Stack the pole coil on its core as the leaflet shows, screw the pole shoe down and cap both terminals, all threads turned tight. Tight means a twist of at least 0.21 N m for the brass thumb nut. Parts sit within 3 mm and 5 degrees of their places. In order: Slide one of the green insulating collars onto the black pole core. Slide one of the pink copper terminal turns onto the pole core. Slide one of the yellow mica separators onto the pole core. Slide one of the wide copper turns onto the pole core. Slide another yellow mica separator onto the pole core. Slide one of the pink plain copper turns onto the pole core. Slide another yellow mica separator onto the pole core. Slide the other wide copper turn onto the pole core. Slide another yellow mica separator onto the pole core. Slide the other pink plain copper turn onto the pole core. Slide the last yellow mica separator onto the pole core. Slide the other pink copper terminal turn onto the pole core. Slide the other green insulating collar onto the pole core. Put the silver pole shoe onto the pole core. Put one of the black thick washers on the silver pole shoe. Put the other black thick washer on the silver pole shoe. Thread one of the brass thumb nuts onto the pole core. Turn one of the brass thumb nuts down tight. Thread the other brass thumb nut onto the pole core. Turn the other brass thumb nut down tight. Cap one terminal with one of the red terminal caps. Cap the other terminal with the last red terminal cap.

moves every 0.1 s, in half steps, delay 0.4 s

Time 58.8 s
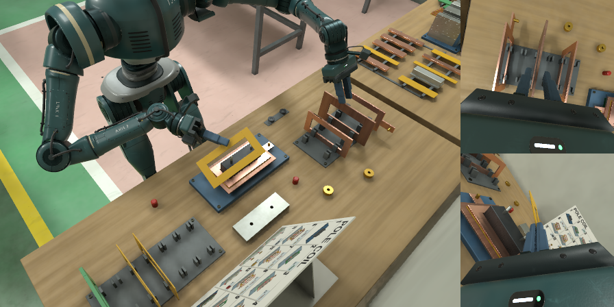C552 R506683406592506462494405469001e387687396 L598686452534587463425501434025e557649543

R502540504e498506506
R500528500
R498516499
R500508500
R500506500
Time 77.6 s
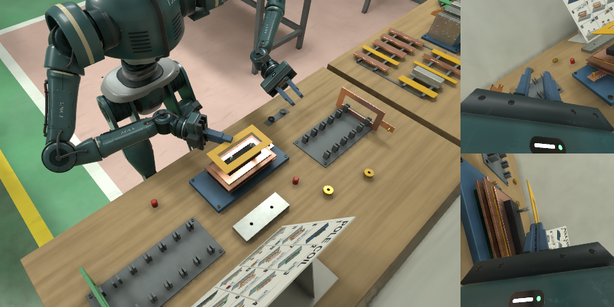C552 R507690412595500468500400500001e388688397 L565684451552509415428559463025e548646567

R500506497 L620506542483480544500
L606512537485482538500
R500500500 L583518530489484530500
L545514516494490516500
hold
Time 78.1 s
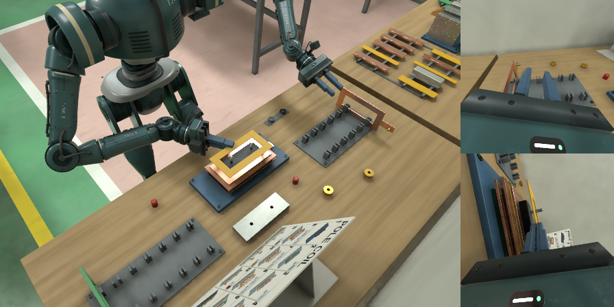C552 R507696412595501468501400500001e388689398 L600684463562520424421518441025e547641570

L500500500500500500500
hold
hold
R501502498 L498520499
R501506498 L498538499e506512487
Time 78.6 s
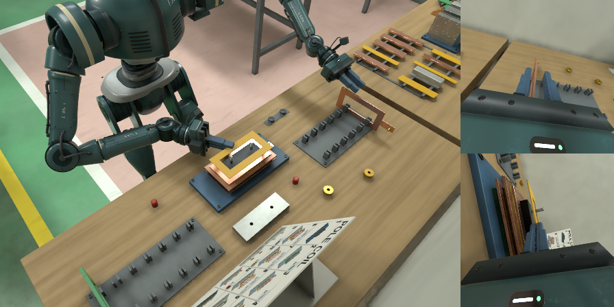C552 R507696412595501468501400500001e388689398 L614687468564526428425500433025e547642568

R500508500 L500542500
R500508500 L500534500500500500475
R500510500 L499528502
R500510500 L500514500
R500510500 L500506500
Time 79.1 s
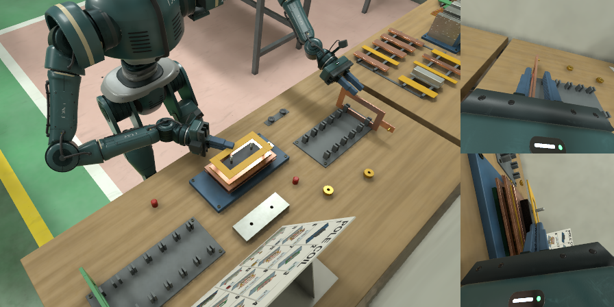C552 R508697412595501468501400500001e388689399 L614692468564526428425500434025e548645566

R500510500
hold
hold
hold
R500500500502500501500 L500494500
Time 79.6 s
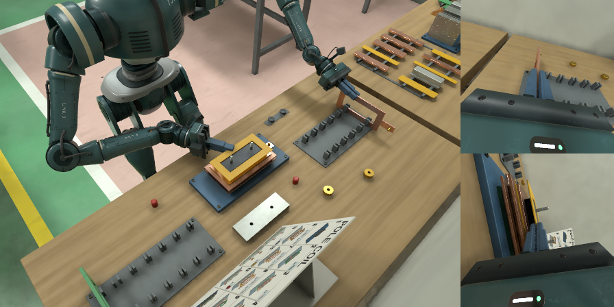C552 R508700412595501468501400500001e387690400 L614697468564526428425500434005e548646566

R500500500503500505500 L500484500
R500498500506502508500 L500466500
R500498500508502512515 L500446500498500499500
R500496500508500509508 L495426496497502500500
R500496500 L489420488497506503500
R499504502 L480444474499510510500
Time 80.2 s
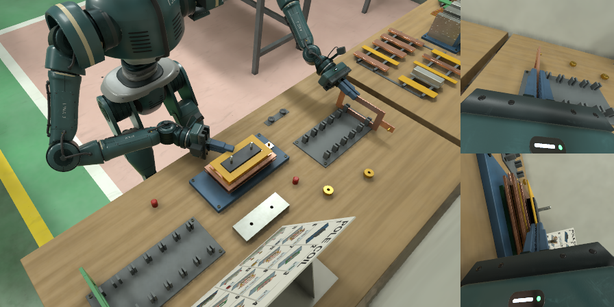C552 R508700412595504468503400498001e388690399 L614696468564528428425499434005e548645567

L474474466501512514500
L471488464500512516500
R499498502 L471488464498512514500
L469488465497514516500
R497500503 L471488466498514517500
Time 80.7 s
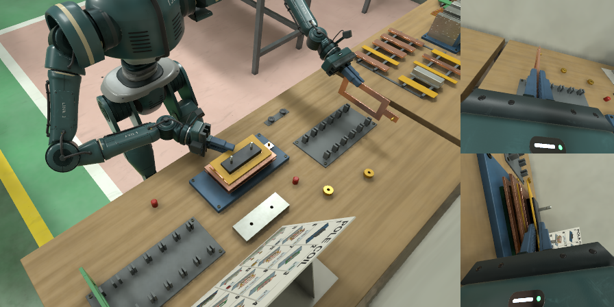C552 R508700412594510468509401493009e388688398 L610681464557533425421494438005e547638569

R495500506499500502500 L475486468500514516500
R492498509e500500500 L474486469498512514500e513474479
R489496509 L476488473498512514500e510478482
R489496509e496498502 L476488473498512514500e510484480
R491498511e495504503 L474492472498512514500e509494481
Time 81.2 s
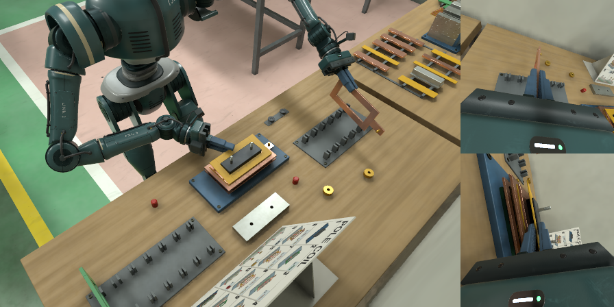C552 R507699412594510468509401494009e388689398 L603680455542541419417482447005e550635565

R491500511e495506503 L475490470498512514500e509504481
R485498511501500498500e490502502 L465492464500516521500e510514477
R469496518506504500500e492498501 L436488436499526537500e520520453
R452492509511508499519e466500508 L410488415500536548500
R444488469521516497500e449490506 L394488409501542554500
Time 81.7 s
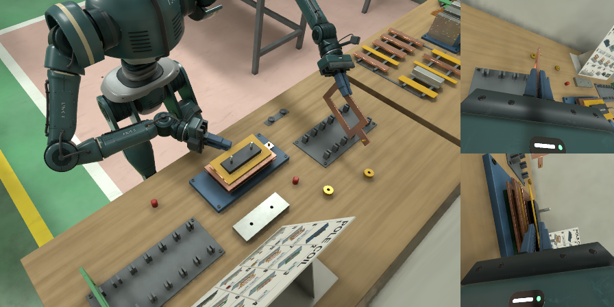C552 R505699415594511468509401494009e387689398 L596678447526547416415470457005e553632560

R440488429531526498500 L389490418501542557500
R439488403538530496500 L386496426501540557500e514550406
R438490389541534496500 L384502432502540555500e503568406
R438488386544536496500 L380506440502540555500e491582401
R436486388544536496500 L380506442502540555500e475592395
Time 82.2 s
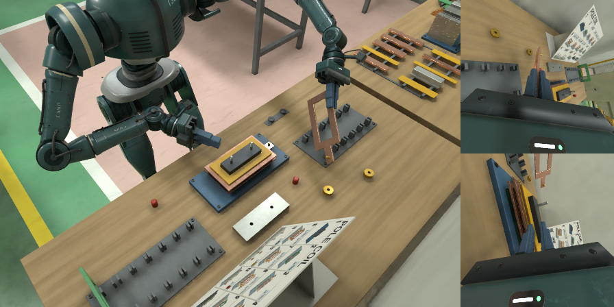C552 R494697412591514461507402481022e377686398 L574676428479550416424437482005e559637541

R435488389544534496500 L380506445502540555500e459596386
R434490391544534496500 L390508449502538552500e443588386
R432492390542536497500 L410518460503530545500e440572399
R433492388542536497500 L434534472502522534500e438556419
R436490391544534496500 L464550484501512520500e450538442
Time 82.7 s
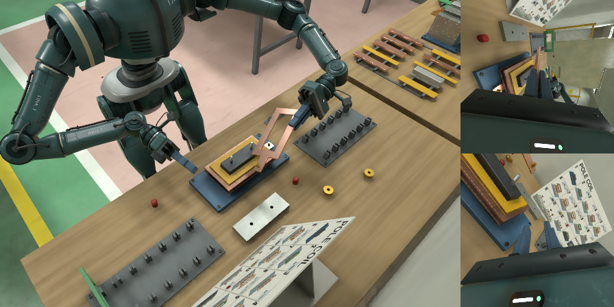C552 R477694383576531443491418444028e362671393 L542678411427527437463407502005e554659512

R435490392544534496500 L483558493499504510500
R434490394544534496500 L496546499
R432488392545536497500 L500532500
R432488395545536497500 L498516499
R434490396544534496500 L497510500
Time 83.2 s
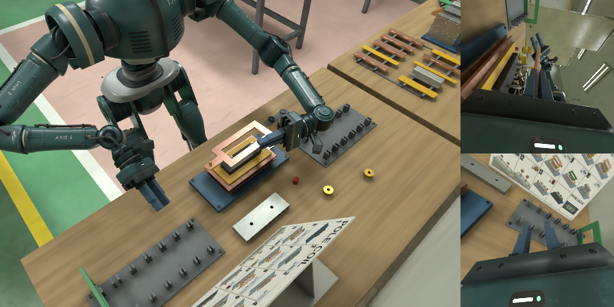C552 R459691352558554438466447422028e352652390 L524688402410503456494400505005e540673493

R435490398544534496500 L499506502
R440494405542532497500 L499502502502502504500
R449504418537528498500 L500498500
R461512439527522497500
R480508469514512499500
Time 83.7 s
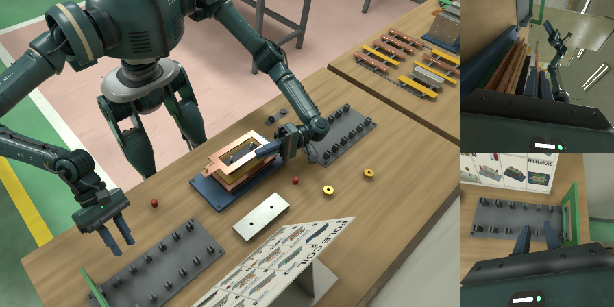C552 R440688322541576449439481423028e354648388 L523695402411503455494400505005e538674491

R494502492
hold
hold
hold
R505516494 L501498498502496504500
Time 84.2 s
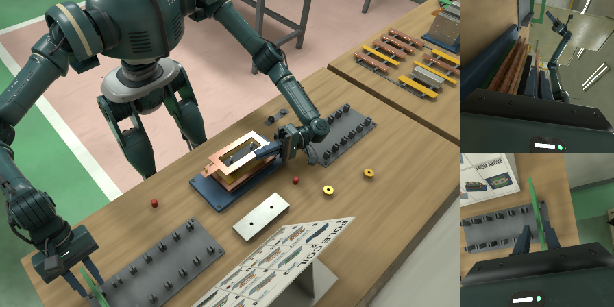C552 R431689306535586463425502434028e363651383 L523695402410503456495400504005e537674490

R512532486 L505496497500492506500
R513536485 L505496497499492504500
R512528486499502502472
R508518491 L500500500
R504510495 L500502500
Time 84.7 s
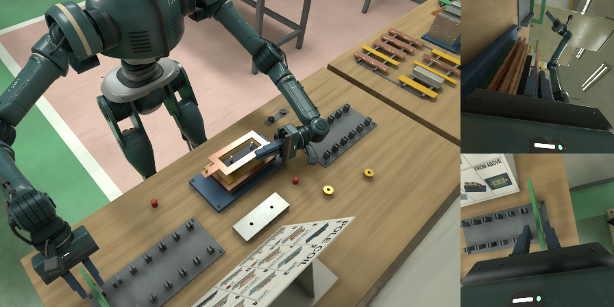C552 R431691306534586463425501434028e365652383 L524695402411502454495400504005e537674491

R500504497 L498502499497500500500
L497504500
L500506500497500500500
L500506500497500500500
L500506500497500500500
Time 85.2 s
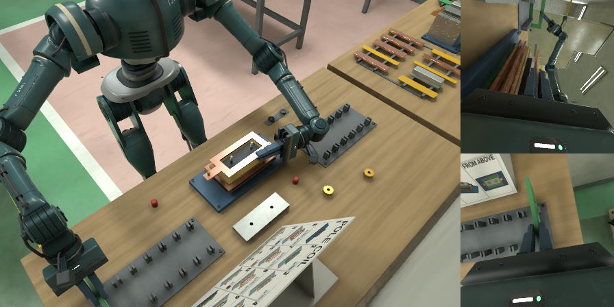C552 R434697303533586462424500435008e368654382 L524696402412502452495400505005e537675492

L500506500497500500500
hold
hold
hold
R500494500 L500498500500498500515
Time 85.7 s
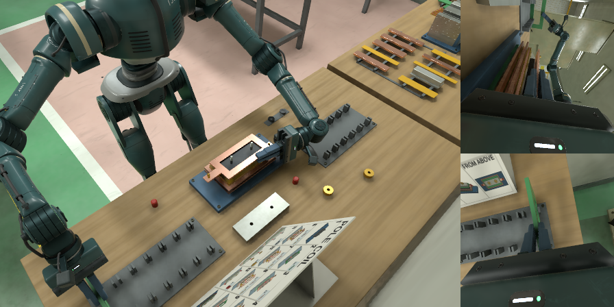C552 R434697303533586462424500435007e368654382 L524698402412503452493400507005e536675490

R500484500 L500498500500498500507
R500466500 L499498502499500502500
R500450500 L499498502
R503432505497498500500 L501496498
R510424516493494499500e486472498 L505496497500496500500
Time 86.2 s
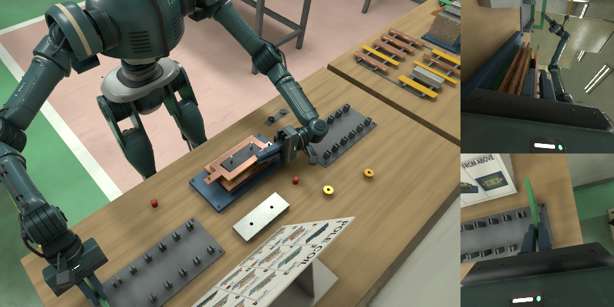C552 R434696303533586462424500435007e369654382 L524698402413503451492401507012e537675491

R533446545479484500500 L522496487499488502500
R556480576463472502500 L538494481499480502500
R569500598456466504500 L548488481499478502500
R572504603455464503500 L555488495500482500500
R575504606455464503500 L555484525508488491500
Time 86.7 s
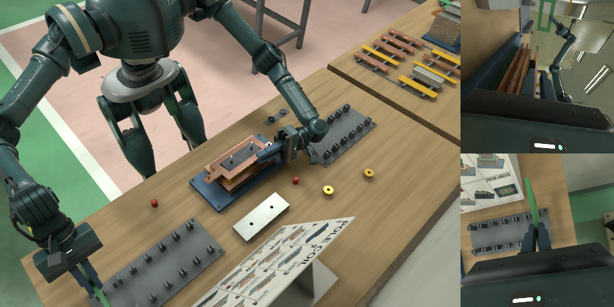C552 R437680307535583457428495431007e365649382 L526697400415502448493401508012e537676491

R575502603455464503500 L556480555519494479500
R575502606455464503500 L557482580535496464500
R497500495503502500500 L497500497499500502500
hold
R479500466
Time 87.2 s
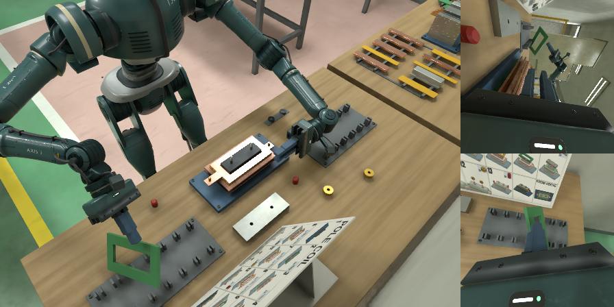C552 R456680335550562439454459421000e357651387 L541693404423511437485401501012e544673501

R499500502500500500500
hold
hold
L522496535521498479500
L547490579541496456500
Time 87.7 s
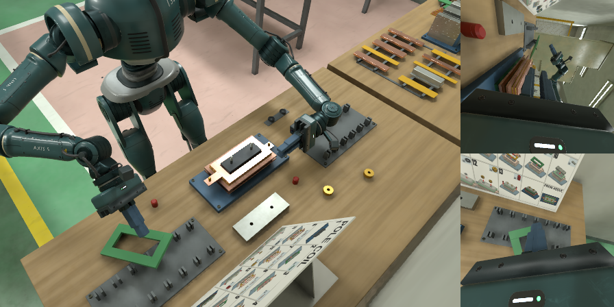C552 R456680334549562439453460421000e356651387 L541693404423511437485401501012e543674501

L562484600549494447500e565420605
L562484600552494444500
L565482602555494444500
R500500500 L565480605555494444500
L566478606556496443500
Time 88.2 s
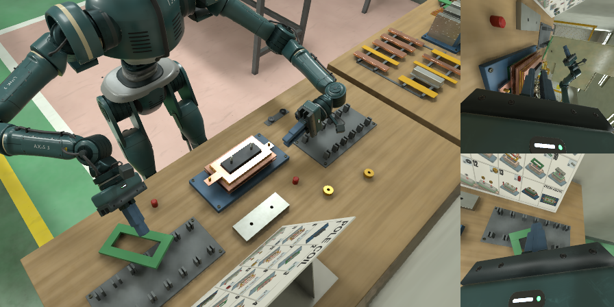C552 R456680334549562439453460421000e356651387 L549691417432545442461411477012e553664516

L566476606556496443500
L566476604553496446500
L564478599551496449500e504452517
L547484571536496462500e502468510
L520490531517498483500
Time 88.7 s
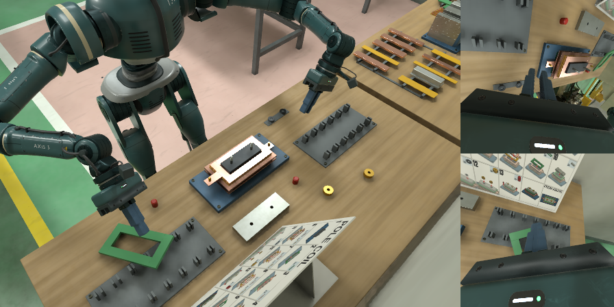C552 R456681334549562439453460421000e357651387 L568685448478596480427471438012e559644530

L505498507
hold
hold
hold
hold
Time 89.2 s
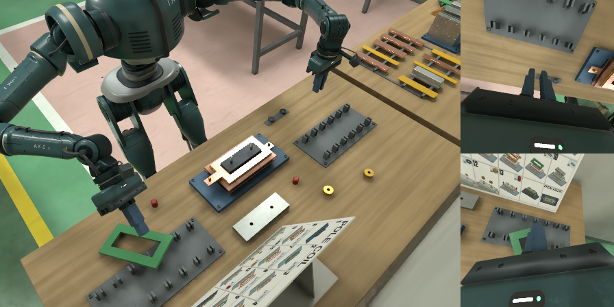C552 R456680334549562439453460421000e357651387 L576682460500600500425500433012e560638533

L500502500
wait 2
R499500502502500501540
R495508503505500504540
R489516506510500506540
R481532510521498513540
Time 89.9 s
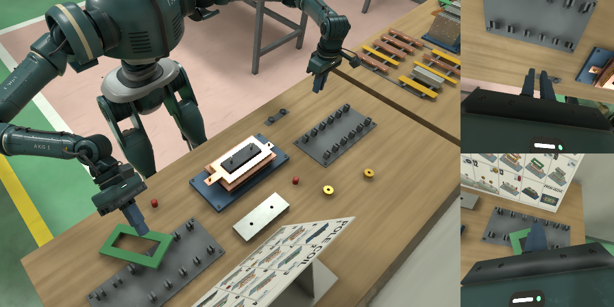C552 R456681334549563439453460421000e357651387 L576682460500600501425500434012e560638533

R474544514528498519540
R469550518532498521540
R464552519534498522540
R464552519534498522540
R466550521534500522540
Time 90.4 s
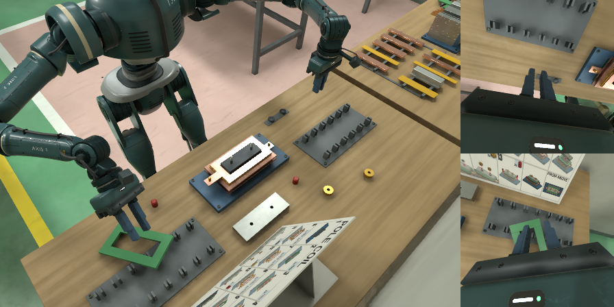C552 R452687336543575449457467416037e357650386 L576682460500600501425500434012e560638533

R464546519533500523540
R469538518530498521536
R482526511518498510500
R495516503506500502500
R500510500
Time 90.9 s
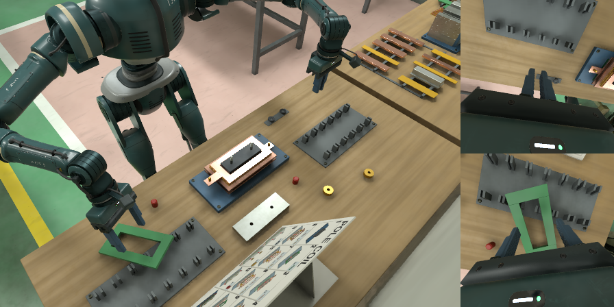C552 R442701341526594477463488408082e360652385 L576682460500600501425500434012e560638533

R501506498
hold
hold
hold
R501512498
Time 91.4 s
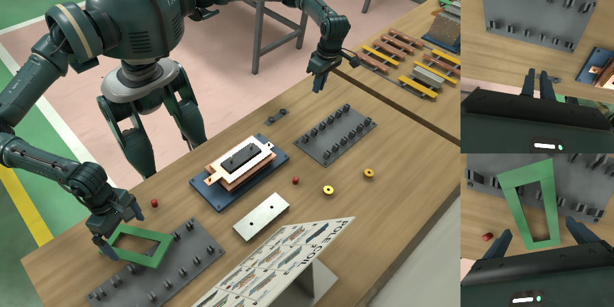C552 R440705343522596485464493407109e361653385 L576682460500600501425500434012e560638533

R504522498
R505528497
R507526495
R505520497
R503514497
R501510498
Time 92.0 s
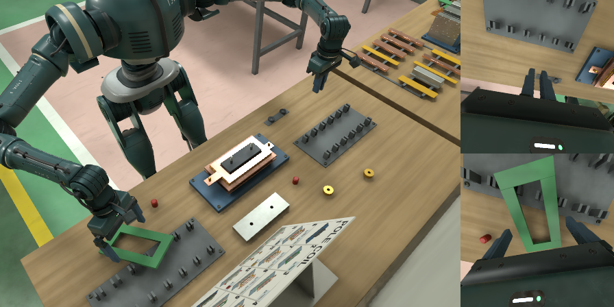C552 R441709342521596485464493407109e362655385 L576682460500600501425500434012e560638533

hold
hold
R500500500499500502478
hold
hold
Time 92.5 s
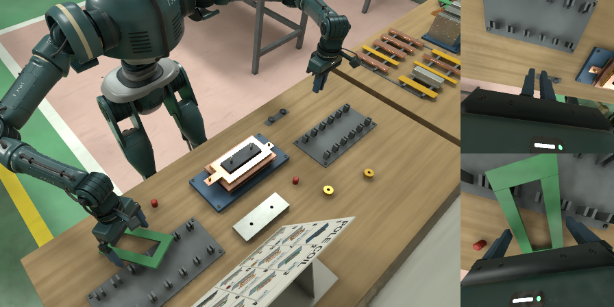C552 R441713342521596485464493407109e363656385 L576682460500600501425500434012e560638533

hold
hold
hold
R501500498501500498491
hold
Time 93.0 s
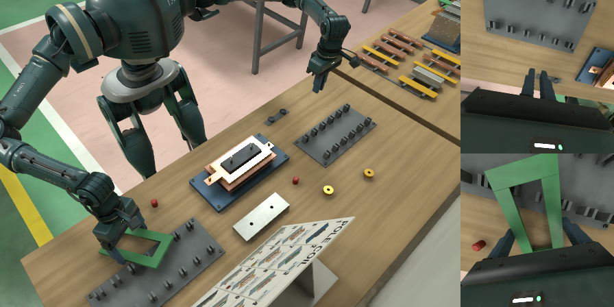C552 R441713342521597484464493407093e364656385 L576682460500600501425500434012e560638533

R500500500500500500500
hold
hold
hold
hold
R500492500
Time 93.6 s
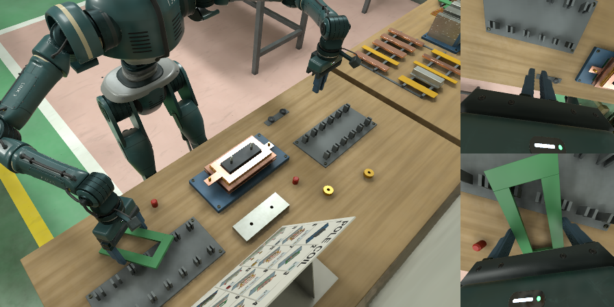C552 R442713342521597485464493407093e363656385 L576682460500600501425500434012e560638533

R499482502
R497466503
R496452507 L499500502
R511440521500492503500
R534434538500482506500
R565440557502472507500e550496477
R587450574502464510500
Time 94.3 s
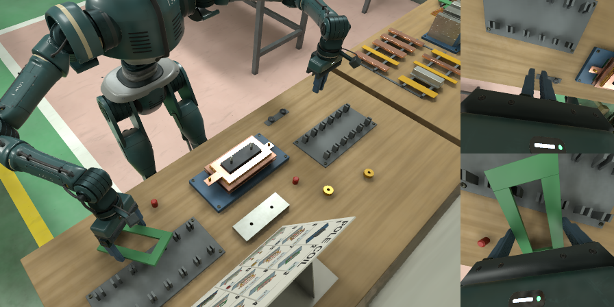C552 R441705343521597485465493407093e362654384 L576682460500600501425500434012e560638533

R596456579501460511500
R596458579502460510500
R594464580502460510500
R593472582502460510500
R596480582501458508500e612488497
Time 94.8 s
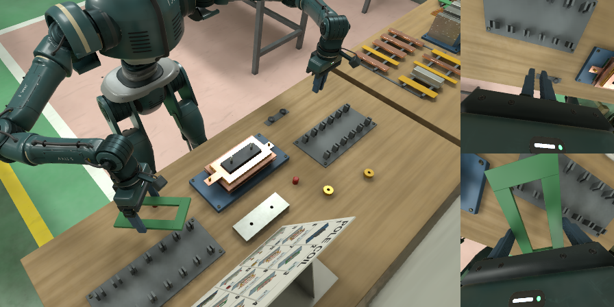C552 R459691359517598491491492401093e378654379 L576683460500600501425500434012e560638533

R597488580501458508500e608470502
R597498580502458510500e611476513
R596504582502458510500e613474523
R596508582501458508500e611468531
R591510578501460508500e606478543
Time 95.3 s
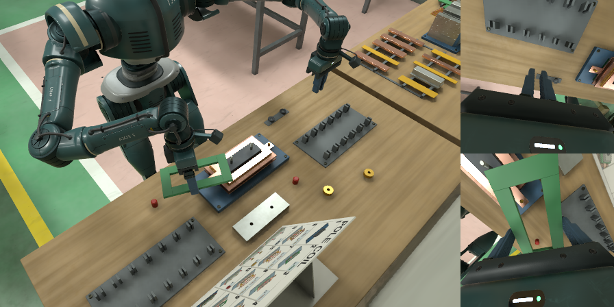C552 R485685381509600497531494405093e408652377 L576682460500600501425500434012e560638533

R568526560500470506500e579498540
R544542538500482503500
R520544517500492500500
R505536504
R500524500
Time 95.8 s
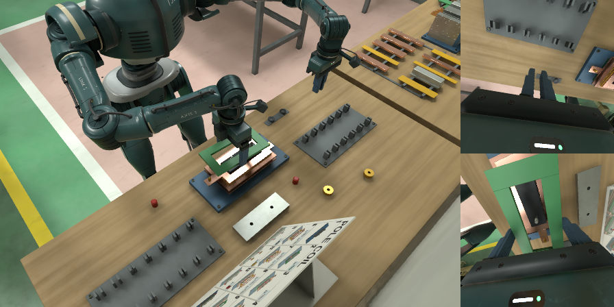C552 R509688401500600500563500422093e436646386 L576683461500600501425500434012e560638533

R498514499
R500508500
R500506500
hold
hold
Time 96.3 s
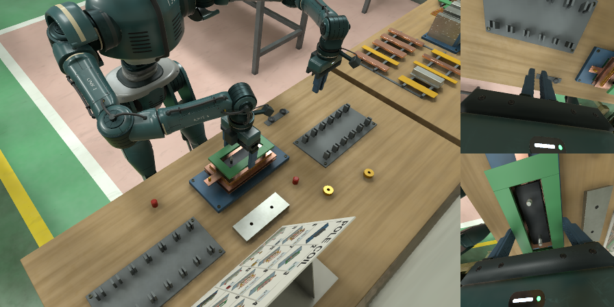C552 R511697403500600500566500425093e438650388 L576682460500600501425500434012e560638533

hold
R499500502
R499504502
R499508502
R499510502
R500510500
R500510500
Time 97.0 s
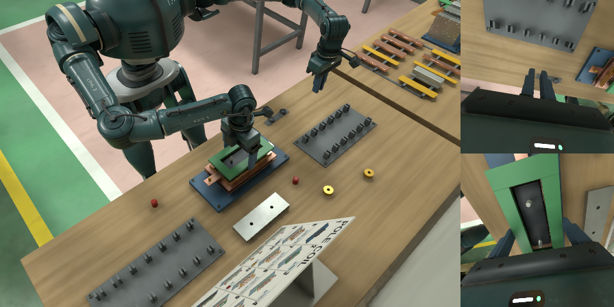C552 R511698403500600500566500425093e438651388 L576683460500600501425500434012e560638533

R500512500
R500510500
R500506500
hold
hold
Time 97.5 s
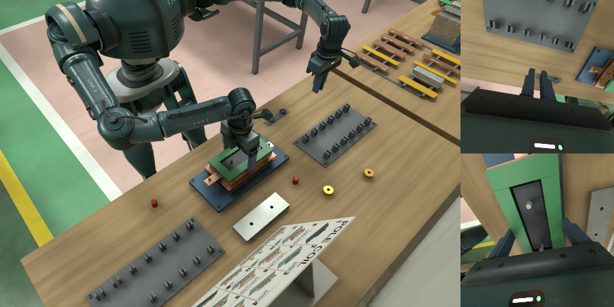C552 R511701404500600500566500425093e438653388 L576683460500600501425500434012e560638533

R500500500499500502514 L489506506500500500528
R500500500499500502510 L477514514
L461526527
R500498500 L446538535
R500492500 L436544539
